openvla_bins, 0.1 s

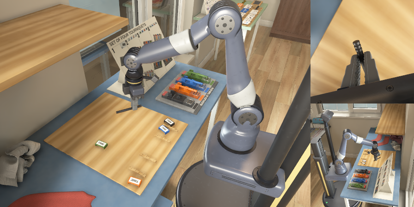R -90 11 994, -6 79 61, 38 58 -72, 10. Base. Camera 698, 0 -78 -63

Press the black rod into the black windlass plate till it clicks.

147 122 133 129 146 143 0 128 128 128
